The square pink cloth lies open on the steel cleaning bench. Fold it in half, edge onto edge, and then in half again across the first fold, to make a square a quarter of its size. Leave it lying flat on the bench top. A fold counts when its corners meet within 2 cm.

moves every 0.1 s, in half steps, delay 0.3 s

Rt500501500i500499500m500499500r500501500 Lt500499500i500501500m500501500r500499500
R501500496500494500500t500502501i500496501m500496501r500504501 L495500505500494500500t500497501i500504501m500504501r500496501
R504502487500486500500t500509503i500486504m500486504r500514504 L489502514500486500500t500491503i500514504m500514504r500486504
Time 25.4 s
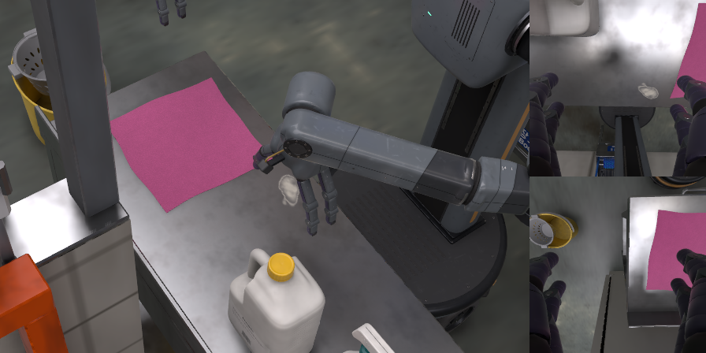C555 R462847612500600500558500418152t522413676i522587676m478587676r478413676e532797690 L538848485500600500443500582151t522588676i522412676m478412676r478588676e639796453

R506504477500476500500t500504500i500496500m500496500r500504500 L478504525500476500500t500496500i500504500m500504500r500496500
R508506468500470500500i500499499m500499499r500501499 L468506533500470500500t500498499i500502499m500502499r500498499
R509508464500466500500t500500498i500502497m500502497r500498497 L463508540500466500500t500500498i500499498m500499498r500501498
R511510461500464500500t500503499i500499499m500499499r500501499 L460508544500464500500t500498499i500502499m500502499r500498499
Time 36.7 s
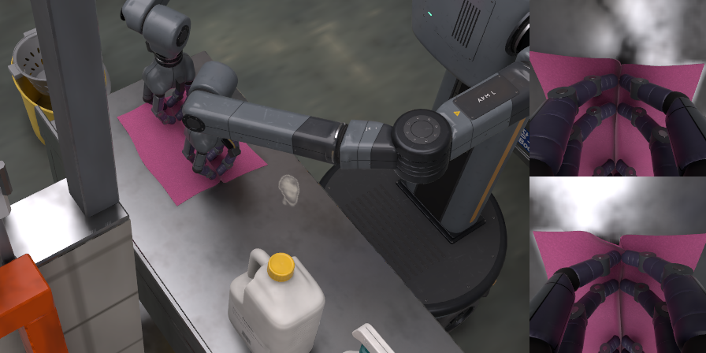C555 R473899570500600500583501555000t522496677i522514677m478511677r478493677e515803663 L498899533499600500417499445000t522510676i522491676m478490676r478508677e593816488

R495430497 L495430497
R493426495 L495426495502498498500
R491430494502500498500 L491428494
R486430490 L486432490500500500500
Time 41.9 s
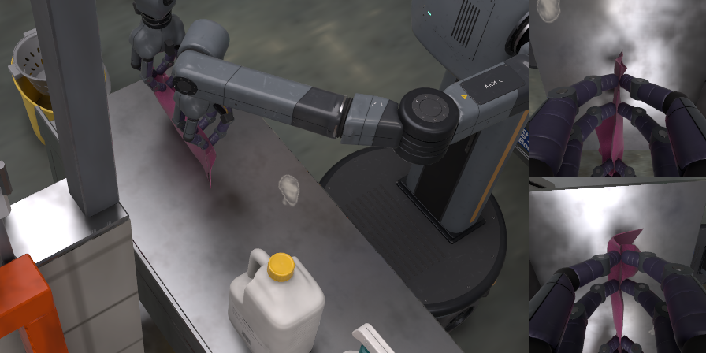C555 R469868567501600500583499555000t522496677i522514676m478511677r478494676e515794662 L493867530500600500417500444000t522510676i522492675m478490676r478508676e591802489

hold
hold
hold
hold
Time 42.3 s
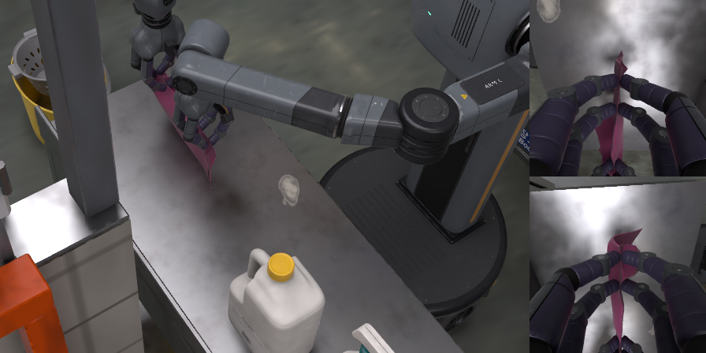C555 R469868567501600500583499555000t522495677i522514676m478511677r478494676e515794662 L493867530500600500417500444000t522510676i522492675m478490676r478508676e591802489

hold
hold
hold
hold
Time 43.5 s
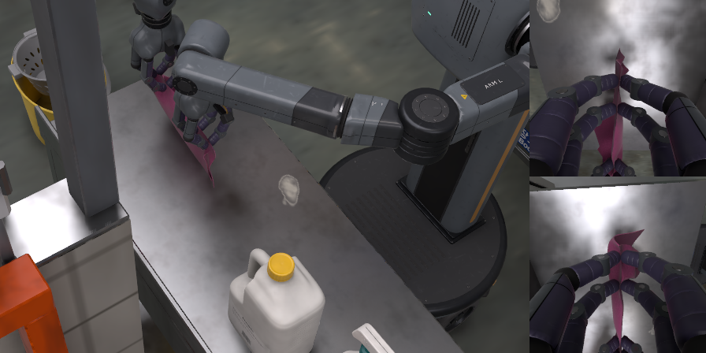C555 R469868567501600500583499555000t522495677i522514676m478511677r478494676e515794662 L493867530500600500417500444000t521510676i522492675m478490676r478508676e591802489

hold
hold
hold
hold
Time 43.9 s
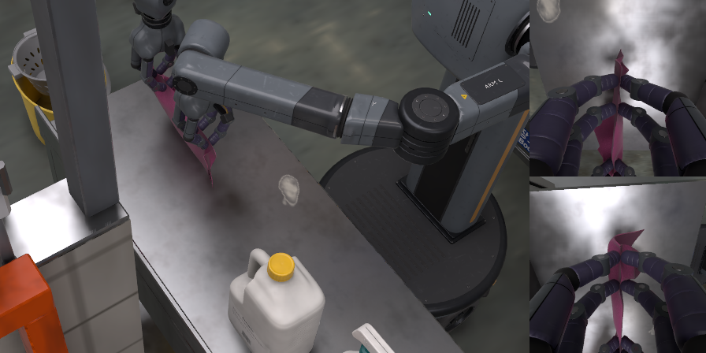C555 R469868567501600500583499555000t522495677i522514676m478511677r478494676e515794662 L493867530500600500417500444000t521510676i522492675m478490676r478508676e591802489

hold
hold
hold
hold
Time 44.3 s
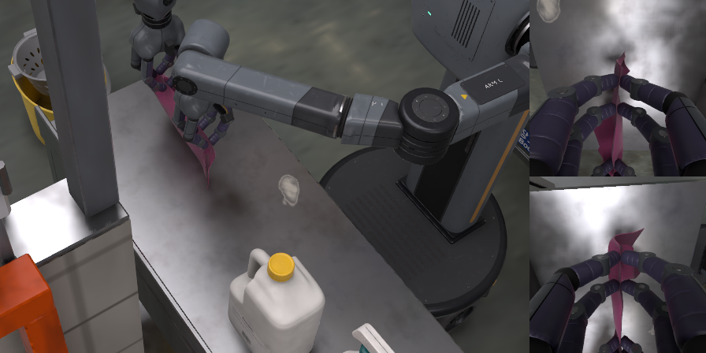C555 R469868567501600500583499555000t522495677i522513676m478511677r478494676e515794662 L493867530500600500417500444000t521510676i522492675m478490676r478508676e591802489

hold
hold
hold
Ri500463480
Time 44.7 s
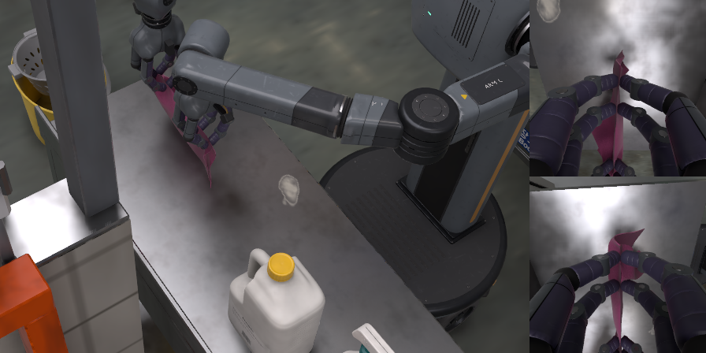C555 R469868567501600500583499555000t522495677i522513676m478511677r478494676e515794662 L493867530500600500417500444000t521510676i522492675m478490676r478508676e591802489

hold
hold
hold
hold
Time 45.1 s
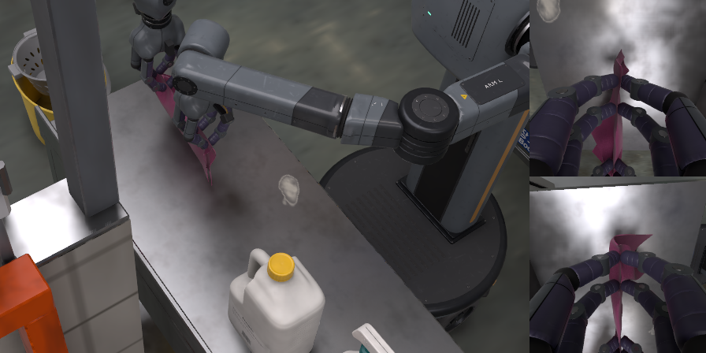C555 R469868567501600500583499555000t522495677i522513675m478511677r478494676e515794662 L493867530500600500417500444000t521510676i522492675m478490676r478508676e591802489

hold
hold
hold
hold
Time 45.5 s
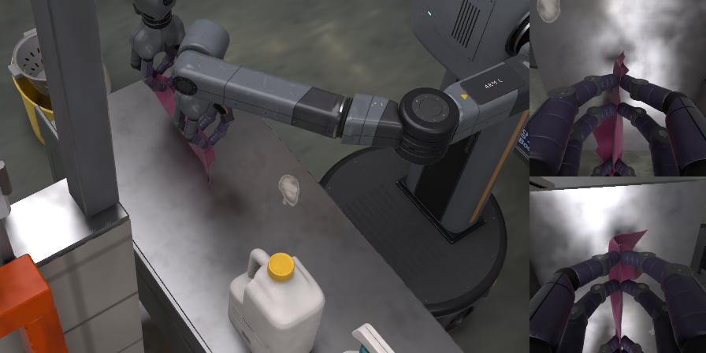C555 R469868567501600500583499555000t522495677i522513676m478511677r478494676e515794662 L493867530500600500417500444000t521510676i522492675m478490676r478508676e591802489

hold
hold
hold
hold
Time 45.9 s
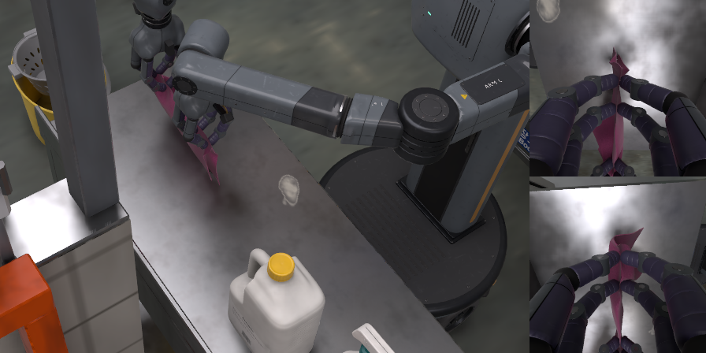C555 R469868567501600500583499555000t522495677i522513675m478511677r478494676e515794662 L493867530500600500417500444000t521510676i522492675m478490676r478508676e591802489

hold
hold
hold
hold
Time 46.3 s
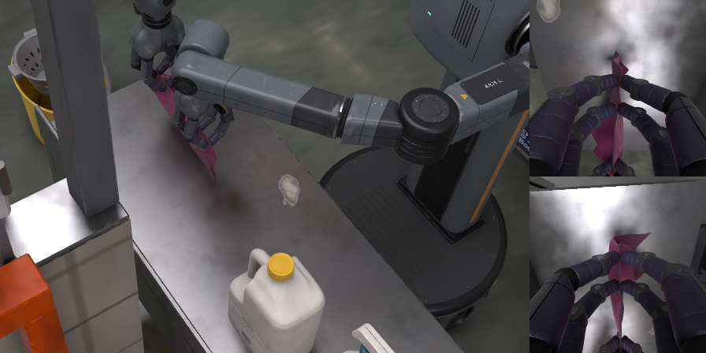C555 R469868567501600500583499555000t522495677i522513675m478511677r478494676e515794662 L493867530500600500417500444000t521510676i522492675m478490676r478508676e591802489

hold
hold
hold
hold
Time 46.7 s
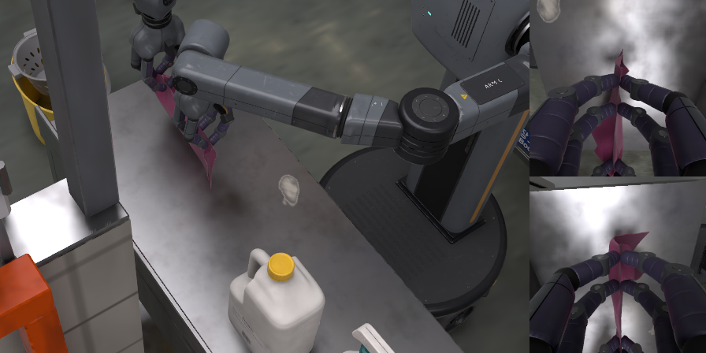C555 R469868567501600500583499555000t522495677i522513676m478511677r478494676e515794662 L493867530500600500417500444000t521510676i522492675m478490676r478508676e591802489

hold
hold
hold
hold
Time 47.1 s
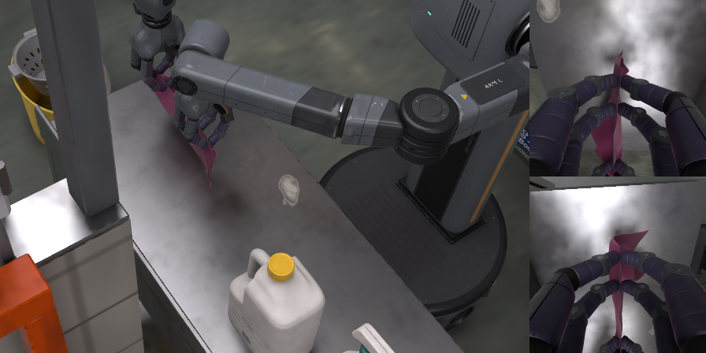C555 R469868567501600500583499555000t522495677i522513676m478511677r478494676e515794662 L493867530500600500417500444000t521510676i522492675m478490676r478508676e591802489

hold
hold
hold
hold
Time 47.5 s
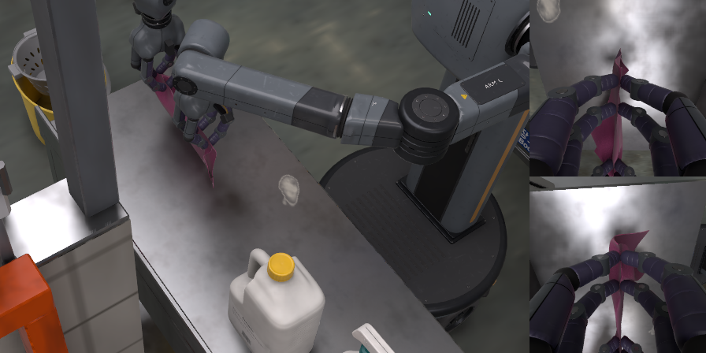C555 R469868567501600500583499555000t522495677i522513676m478511677r478494676e515794662 L493867530500600500417500444000t521510676i522492675m478490676r478508676e591802489

hold
hold
hold
hold
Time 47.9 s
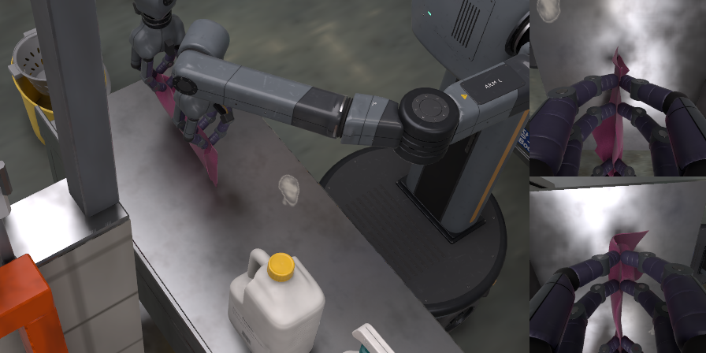C555 R469868567501600500583499555000t522495677i522513675m478511677r478494676e515794662 L493867530500600500417500444000t521510676i522492675m478490676r478508676e591802489

hold
hold
hold
hold
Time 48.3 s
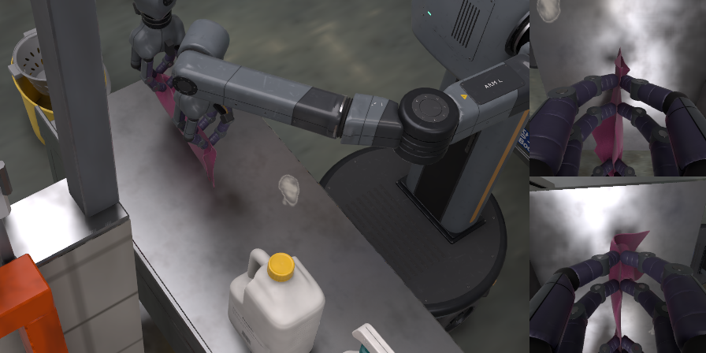C555 R469868567501600500583499555000t521494677i522513675m478511677r478494676e515794662 L493867530500600500417500444000t521510676i522492675m478490676r478508676e591802489

hold
hold
hold
hold
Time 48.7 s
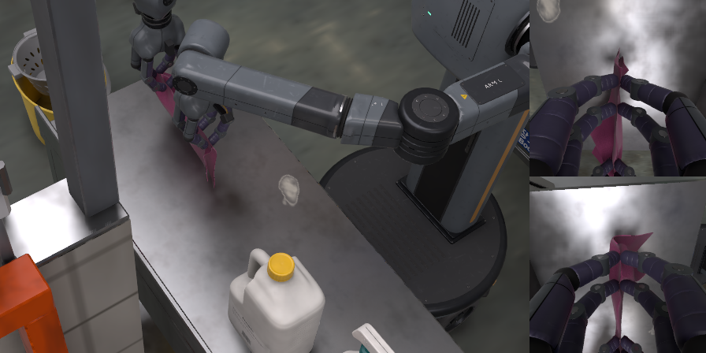C555 R469868567501600500583499555000t521495677i522513675m478511677r478494676e515794662 L493867530500600500417500444000t521510676i522492675m478490676r478508676e591802489

hold
hold
hold
hold
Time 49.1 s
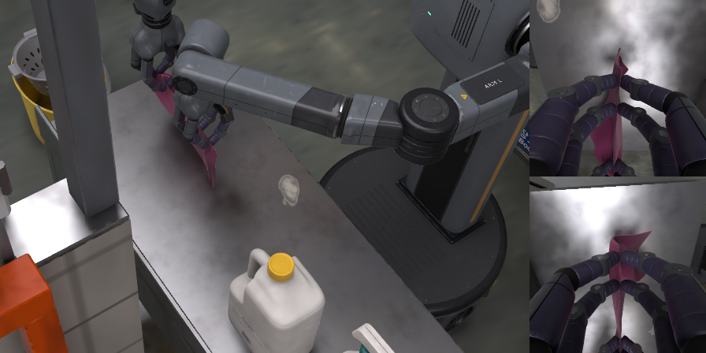C555 R469868567501600500583499555000t521495677i522513675m478511677r478494676e515794662 L493867530500600500417500444000t521510676i522492675m478490676r478508676e591802489

hold
hold
hold
hold
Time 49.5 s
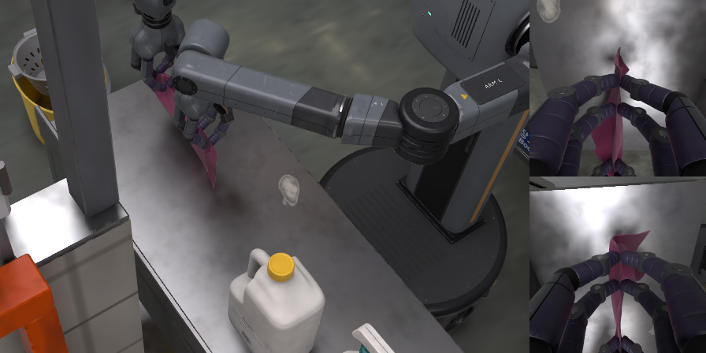C555 R469867567501600500583499555000t521495677i522513675m478511677r478494676e515794662 L493867530500600500417500444000t521510676i522492675m478490676r478508676e591802489

hold
hold
hold
hold
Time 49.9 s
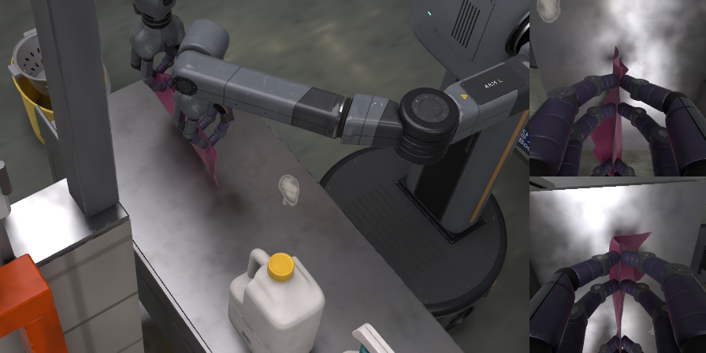C555 R469868567501600500583499555000t521495677i522513675m478511677r478494676e515794662 L493867530500600500417500444000t521510676i522492675m478490676r478508676e591802489

hold
hold
hold
hold
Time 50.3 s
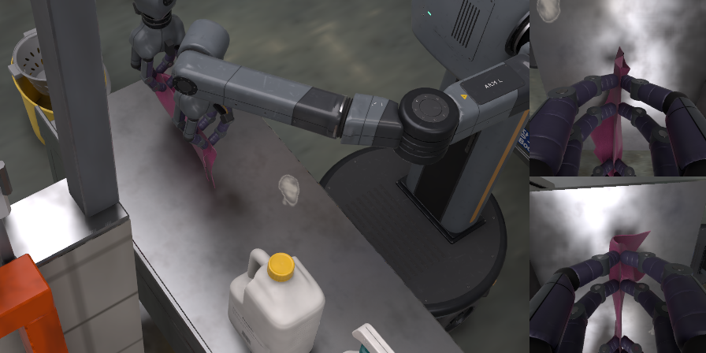C555 R469868567501600500583499555000t522495677i522513675m478511677r478494676e515794662 L493867530500600500417500444000t521510676i522492675m478490676r478508676e591802489

hold
hold
hold
hold
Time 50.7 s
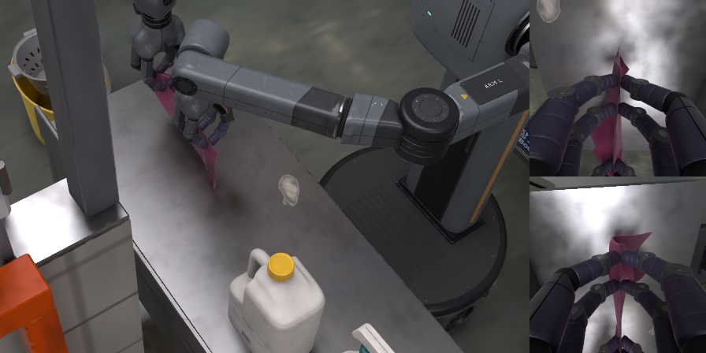C555 R469868567501600500583499555000t522495677i522513675m478511677r478494676e515794662 L493867530500600500417500444000t521510676i522492675m478490676r478508676e591802489

hold
hold
hold
hold
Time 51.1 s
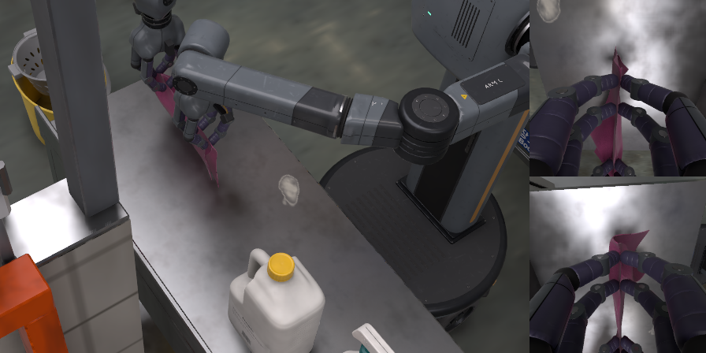C555 R469868567501600500583499555000t522495677i522513675m478511677r478494676e515794662 L493867530500600500417500444000t521510676i522492675m478490676r478508676e591802489

hold
hold
hold
hold
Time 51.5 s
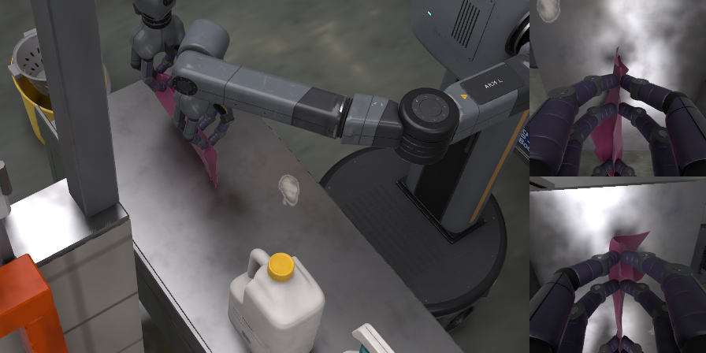C555 R469868567501600500583499555000t522495677i522513675m478511677r478494676e515794662 L493867530500600500417500444000t521510676i522492675m478490676r478508676e591802489

hold
hold
hold
hold
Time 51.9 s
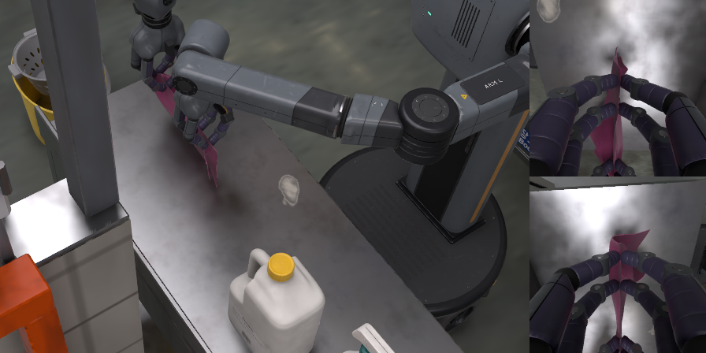C555 R469868567501600500583499555000t522495677i522513675m478511677r478494676e515794662 L493867530500600500417500444000t521510676i522492675m478490676r478508676e591802489

hold
hold
hold
hold
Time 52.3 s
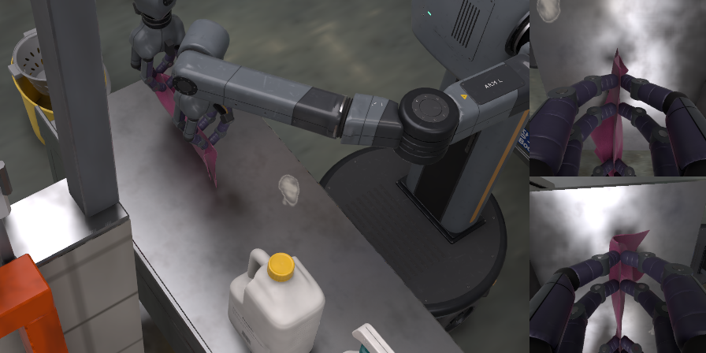C555 R469868567501600500583499555000t522495677i522513675m478511677r478494676e515794662 L493867530500600500417500444000t521510676i522492675m478490676r478508676e591802489

hold
R486494490494498509500 L486494490493502507500
R470490481489498518500 L471490479489502514500
R465488476488500521500 L464488474487500519500
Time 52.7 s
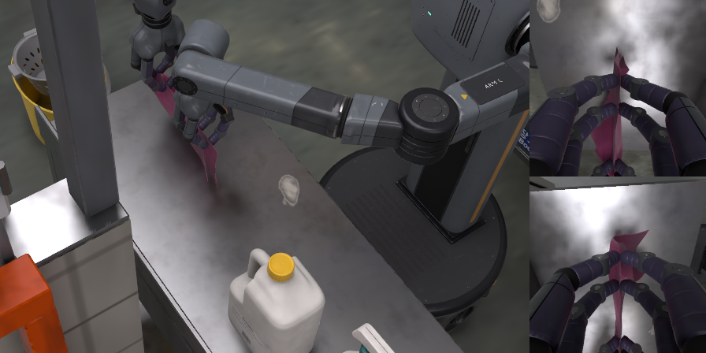C555 R469868567501600500583499555000t522495677i522513675m478511677r478494676e515794662 L493867530500600500417500444000t521510676i522492675m478490676r478508676e591802489

R462490473485500519500 L462492473487500519500
R460494471485500519500 L460496471485500519500
R460498473487500519500 L460498473486500521500
R468500480487500519500 L467498478488500521500
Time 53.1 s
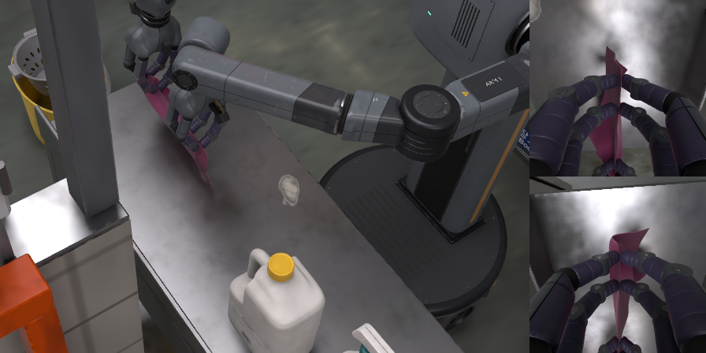C555 R462866563488599493582514556000t522495677i522513675m478511677r478494676e516794663 L487865526489599493417487445000t521510676i522492675m478490676r478508676e591799489

R479500486487500519500 L479500484489500518500
R490498492492500512500 L490500492492500512500
R498498498497500505500
R500500500
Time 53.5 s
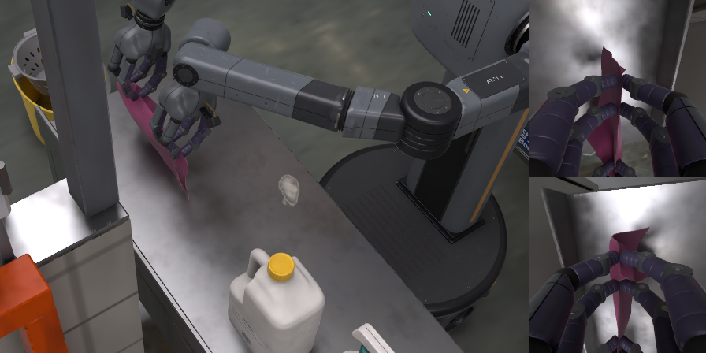C555 R453865557475595483579530554000t522495677i522513675m478511677r478494676e516795664 L478865520475595483421470447000t521510676i522492675m478490676r478508677e592797488

hold
hold
hold
hold
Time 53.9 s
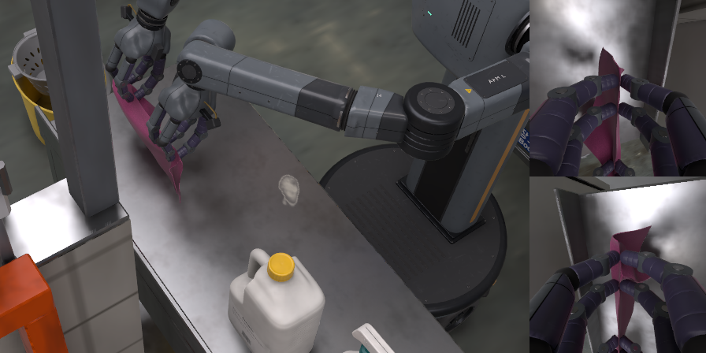C555 R453865556472594481578534553000t522495677i522513675m478511677r478494676e516795665 L477865519472594481422466448000t522510676i522492675m478490676r478508677e592797488

hold
L500500500
hold
hold
